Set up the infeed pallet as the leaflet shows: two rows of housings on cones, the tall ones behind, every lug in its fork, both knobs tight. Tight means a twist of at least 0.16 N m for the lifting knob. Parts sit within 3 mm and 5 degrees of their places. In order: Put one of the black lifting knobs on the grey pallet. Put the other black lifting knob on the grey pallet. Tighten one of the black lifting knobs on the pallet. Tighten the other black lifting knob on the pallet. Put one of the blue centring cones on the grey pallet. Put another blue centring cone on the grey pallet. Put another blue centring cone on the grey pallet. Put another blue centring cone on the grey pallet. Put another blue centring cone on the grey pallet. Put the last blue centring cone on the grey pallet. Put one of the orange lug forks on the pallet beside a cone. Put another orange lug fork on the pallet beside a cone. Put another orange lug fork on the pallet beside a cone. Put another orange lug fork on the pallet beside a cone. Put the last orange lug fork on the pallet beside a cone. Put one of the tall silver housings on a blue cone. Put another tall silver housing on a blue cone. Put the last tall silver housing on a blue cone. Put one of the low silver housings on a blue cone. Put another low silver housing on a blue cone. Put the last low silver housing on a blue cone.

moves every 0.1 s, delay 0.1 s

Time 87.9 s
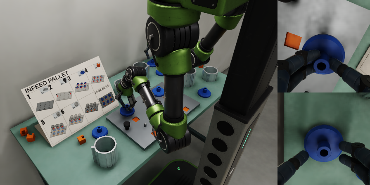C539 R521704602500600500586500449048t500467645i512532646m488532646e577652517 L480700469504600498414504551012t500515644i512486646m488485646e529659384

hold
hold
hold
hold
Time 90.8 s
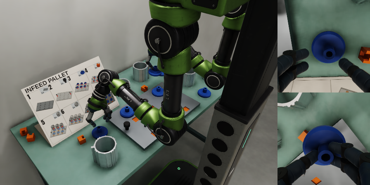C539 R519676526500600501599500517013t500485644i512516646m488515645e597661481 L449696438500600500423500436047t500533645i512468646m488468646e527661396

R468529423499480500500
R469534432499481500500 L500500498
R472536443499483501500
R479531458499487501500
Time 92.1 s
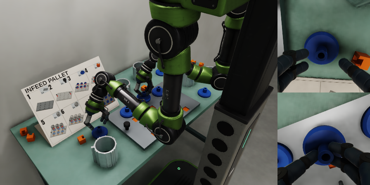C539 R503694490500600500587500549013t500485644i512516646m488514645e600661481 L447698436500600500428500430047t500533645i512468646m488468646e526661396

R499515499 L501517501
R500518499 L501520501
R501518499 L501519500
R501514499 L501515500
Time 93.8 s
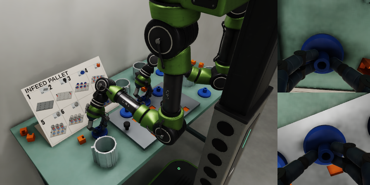C539 R503701490504600500587497549020t500482645i512520647m488518646e599661481 L447706437500600500429500430016t500516646i512483647m488483647e527661396

R521473520500509500500i500510500 L502479500500503500500t500485493i500510496m500510496
R538478536500515501500t500494500i500504500 L505467500500507500500
R550485551501520501500 L517455502500512500500t500488495i500511496m500511496
R555491559501522501500 L531449503500518500500t500489496
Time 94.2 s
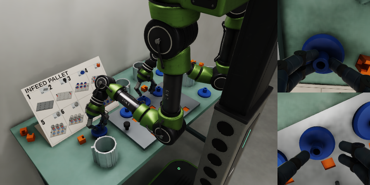C539 R508693495503600500590497543046t500468646i512532647m488531647e602661480 L447702437500600500427500432013t500514643i512484646m488483646e527661396

R552496565501523500500 L547454505500521500500i500512496
R548500569501523500500 L559463507500523500500
R542503573501524500500 L567476508500523500500
R536504577501524500500 L571486508500523499500
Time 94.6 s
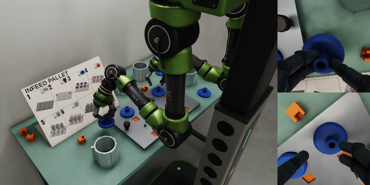C539 R524691515502600499598498520047t500467645i512532647m488532647e609660473 L460687438500600500415500448013t500514644i512485646m488484646e532660390

R529505580502524500500 L572493508500523499500
R523507582502524500500 L571498508500522499500
R516509583502523500500 L567502508500521499500
R511510583501523500500 L563507507501520499500
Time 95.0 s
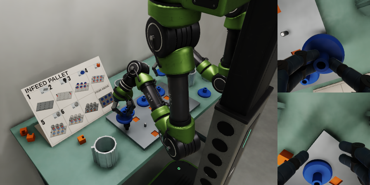C539 R533693539501600499600499494047t500467645i512532647m488532647e602660474 L482684441499600499404499471013t500514644i512485646m488484646e534656373

R505510578501522500500 L555516506501519499500
R501510570501520500500 L546524504501517499500
R498509554501515500500 L531526503500514499500
R498507538501511500500 L519523501500510499500
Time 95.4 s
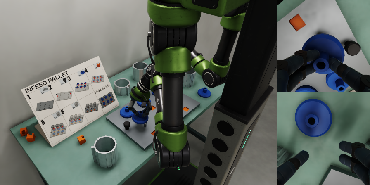C539 R536696564501600499595499470047t500467645i512532647m488532647e594661486 L500687444499600500400499492013t500514644i512485646m488484646e524653362

R499504522 L509516500
R500502510
L502503499501501499500
hold
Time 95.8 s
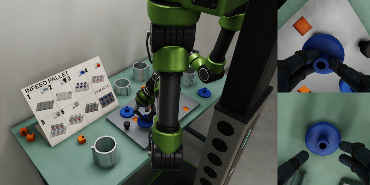C539 R535698573500600499592499461047t500467645i512532647m488532647e590660492 L504693444500600500400500500013t500514644i512485646m488484646e520651359

hold
hold
R500504501501500501500 L500504500500500497500
R500509501 L499509500500500495500
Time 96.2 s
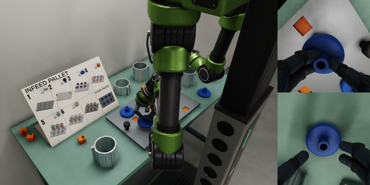C539 R535698574500600499592499461047t500467645i512532647m488532647e590660492 L504694444500600500400500501013t500514644i512485646m488484646e520651359

R501516501 L499515500500500495500
R501519500 L500519500
R501518500 L500518499
R500514499 L501515499
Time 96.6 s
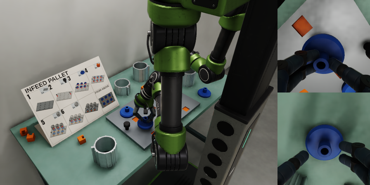C539 R535702574500600500592500461047t500467645i512532647m488532647e591660492 L504698444505600500400505501013t500514644i512485646m488484646e523651359

R500509499 L501509499
hold
hold
hold
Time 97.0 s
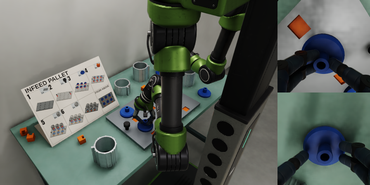C539 R535706574500600500592500461047t500467645i512532647m488532647e591660491 L504701444505600500400505501012t500514644i512485646m488484646e523651358

hold
R501500500t500508500i500491500m500492500 Lt500494498i500505498m500506498
Rt500512500i500488500m500488500 L501499500t500499500i500501500m500500501
Rt500512500i500488500m500488500 Lt500501500i500498500m500498500
Rt500512500i500488500m500488500 Lt500503500i500497500m500497500
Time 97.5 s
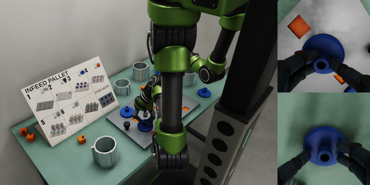C539 R535706574500600500592500461035t500473646i512526647m488526647e591660491 L504701444505600500400505501014t500515644i512485646m488484646e523651358

R500500499t500504500i500497500m500498500 L500497499t500504500i500496500m500496500
R500499499t500505499i500495499m500496499 L500494499t500509500i500491500m500491500
R501496499t500510496i500492497m500492497 L500487499t500515501i500485500m500486500
R501489499t500514494i500488496m500488496 L498479499t500513501
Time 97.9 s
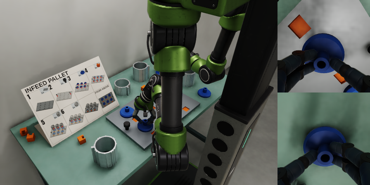C539 R535706574500600500592500461018t500483645i512518647m488518647e591660491 L504701444505600500400505501023t500520644i512480646m488479646e523651358

R501475497500495500500t500510496i500492497m500491497 L487470497500496501500t500509500
R502461492501490500500 L474465494499493501500t500504500i500497500
R504450477500482500500i500492497 L460468491499490501500
R508447459500476500500t500510496i500491497m500490497 L451475489499489501500
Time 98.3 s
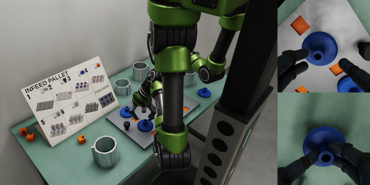C539 R535701573500600500594500465013t500485644i512515646m488515646e591660492 L501693444505600500400505498048t500533645i512467646m488468646e526652360

R511455440500471500500t500512495i500489496m500489496 L444482487499488502500
R513467427500469499500t500513495m500488496 L439487485499488502500
R514481419499468499500i500489496 L435490484499487502500
R515490415499468499500 L432493484499487502500
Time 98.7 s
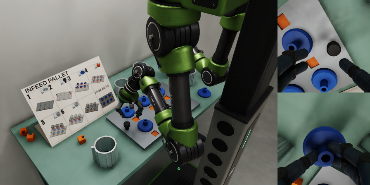C539 R538686558499600501600501492012t500485644i512515646m488515646e594661485 L484686441505600500401504485049t500533645i512467646m488467646e537654370

R515496414499468500500 L430495484499487503500
R515498413499468500500 L430497484499487503500
R515500413499467500500 L429498484499486503500
R516500413499467500500 L430499484499486503500
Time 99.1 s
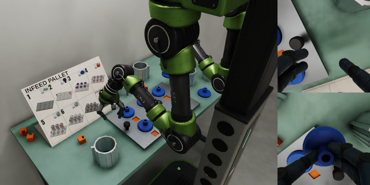C539 R542684532500600502596500526012t500486644i512515646m488515646e604660470 L463684436503600500404503472049t500533645i512467646m488467646e537659386

R516502413499467499500 L430500484499486502500
R516505415499468499500 L431501485499487502500
R515514424498471500500 L435501486500487502500
R513523438498474500500 L442502488500489502500
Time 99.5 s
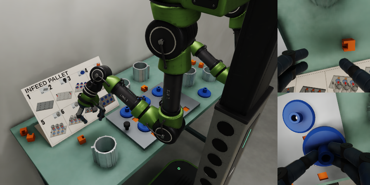C539 R546684505500600502581499558012t500486644i512515646m488515646e621655459 L441684431502600500410502457049t500533645i512467646m488467646e525661399

R510527457498480500500 L455502491500491502500
R506525475499485500500 L468502494499494502500
R503517488 L482501496
R502509495
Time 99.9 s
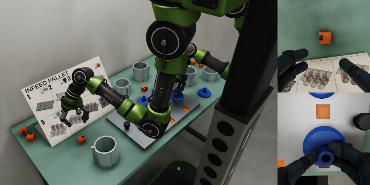C539 R549692489500600501565499576012t500486644i512515646m488515646e634650460 L425685428501600500415501448049t500533645i512467646m488467646e513661404

hold
hold
hold
hold
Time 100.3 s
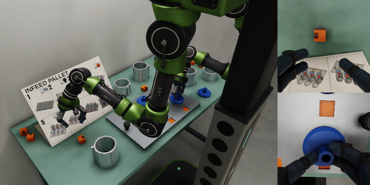C539 R549694488500600500562500578012t500486644i512515646m488515646e635650460 L422685427500600499415499447049t500533645i512467646m488467646e511660405

hold
hold
hold
R501500500
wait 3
R500504500502500498500
R500509500503500497500
R500515500
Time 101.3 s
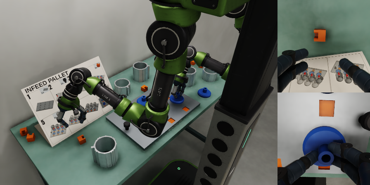C539 R550694488500600501562499578012t500486644i512515646m488515646e635650460 L422685427500600499415499447049t500533645i512467646m488467646e511660405

R500518500502500498500
R501517500m500487495
R501514499
R501509499
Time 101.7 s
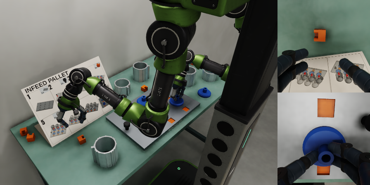C539 R549700488503600503562496578012t500486644i512515646m488515646e636650462 L422685427500600499415499447049t500533645i512467646m488467646e511660405

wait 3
Rt500509497i500492497m500491496
R501500500t500503499i500497499m500497499
Rt500499500i500501500m500501500
R501499500t500498500i500502500m500502500
R501497500t500497500i500503500m500503500
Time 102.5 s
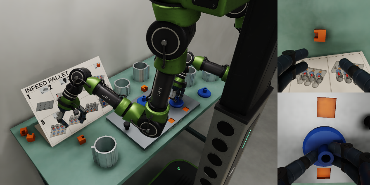C539 R549702488503600503562495578015t500484645i512516646m488516646e636650462 L423685427500600499415499447049t500533645i512467646m488467646e511660405

R500493500t500496500i500504500m500504500
R500482500500501500500t500487500i500514500m500513500
R497471503500504500500t500486500i500514500m500514500
R486461517500510501500t500489500
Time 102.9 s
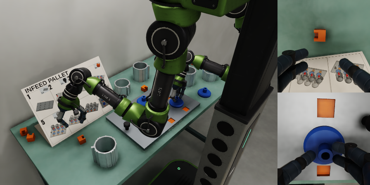C539 R549699488503600503562495578032t500475645i512524646m488524646e636650462 L423685427500600499415499447049t500533645i512467646m488467646e511660405

R473457534500516501500t500494500i500505500m500505500
R465461552500518501500t500498501
R463468565500517501500t500499501
R469476574500515501500
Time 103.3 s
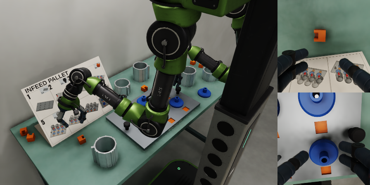C539 R541686499503600502574496567047t500467645i512532646m488531646e625655464 L423685427500600499415499447049t500533645i512467646m488467646e511660405

R478482580500515501500
R491486583501515502500
R504489584502516502500
R519491582503517504500
